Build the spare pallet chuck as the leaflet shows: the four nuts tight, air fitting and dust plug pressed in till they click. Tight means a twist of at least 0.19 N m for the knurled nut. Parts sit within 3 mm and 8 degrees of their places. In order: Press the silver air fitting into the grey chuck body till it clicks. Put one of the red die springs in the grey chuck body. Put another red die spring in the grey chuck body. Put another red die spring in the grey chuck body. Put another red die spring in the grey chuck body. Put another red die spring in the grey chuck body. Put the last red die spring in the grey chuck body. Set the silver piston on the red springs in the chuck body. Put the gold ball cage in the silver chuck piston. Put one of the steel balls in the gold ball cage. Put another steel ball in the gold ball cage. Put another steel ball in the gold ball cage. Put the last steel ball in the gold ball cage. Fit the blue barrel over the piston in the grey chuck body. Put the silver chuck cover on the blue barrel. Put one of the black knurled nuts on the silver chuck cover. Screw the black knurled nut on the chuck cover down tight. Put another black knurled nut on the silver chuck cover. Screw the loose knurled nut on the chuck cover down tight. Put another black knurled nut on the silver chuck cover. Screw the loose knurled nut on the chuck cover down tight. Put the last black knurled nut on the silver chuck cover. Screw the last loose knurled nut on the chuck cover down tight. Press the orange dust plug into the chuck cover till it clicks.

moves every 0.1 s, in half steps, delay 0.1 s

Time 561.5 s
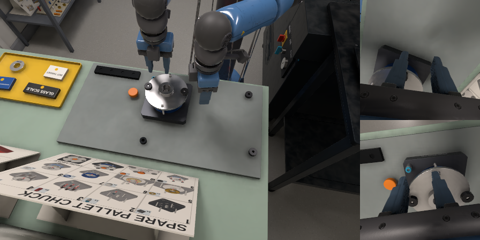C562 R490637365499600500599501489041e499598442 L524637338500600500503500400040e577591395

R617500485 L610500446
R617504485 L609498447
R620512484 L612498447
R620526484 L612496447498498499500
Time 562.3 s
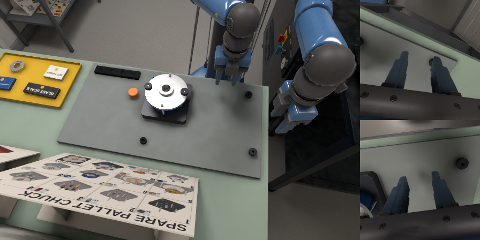C562 R544647358499600500599501489041e509596431 L574636314499600500505500400040e594594391

R592538488 L584496458
R565526491 L558496471
R538516494 L534496485
R515506497 L514496492
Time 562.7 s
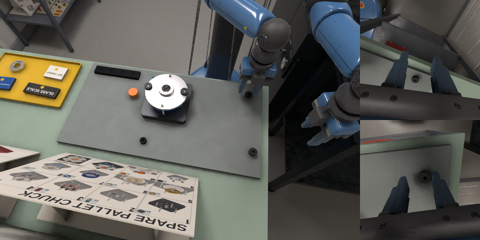C562 R561655356499600500599501489041e518593424 L590635306500600500506500400040e599592385

hold
R500500500 L499500502500500500500
hold
L500500500
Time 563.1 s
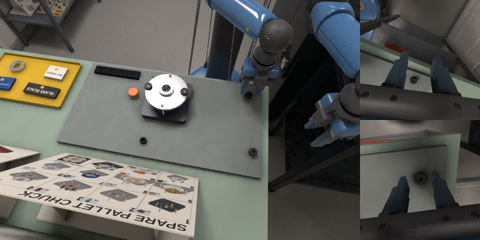C562 R562655356500600500599500489041e519592423 L591635306500600500506500400040e600591384

hold
hold
L498500499
hold
